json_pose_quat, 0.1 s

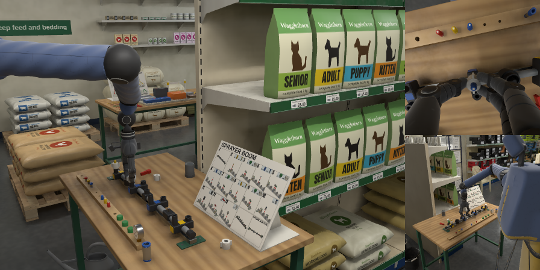R 472 -638 954, 0 0 -100, 85 53 0, 17, tips 0 -21 176, 15 18 178, -15 20 178. Base. Camera -946 -1318 1584, 93 23 -28, 24 -97 -1
{"arm": {"position": [0.472, -0.638, 0.954], "rotation": [0.000, -0.486, -0.874, 0.000], "gripper": 0.017, "thumb": [0.000, -0.021, 0.176], "index": [0.015, 0.018, 0.178], "middle": [-0.015, 0.020, 0.178]}, "base": [0.000, 0.000, 0.000]}

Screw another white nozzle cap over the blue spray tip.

{"arm": {"position": [0.473, -0.638, 0.953], "rotation": [0.001, -0.505, -0.863, 0.000], "gripper": 0.002, "thumb": [0.000, 0.003, 0.165], "index": [0.015, 0.002, 0.172], "middle": [-0.015, 0.001, 0.171]}}
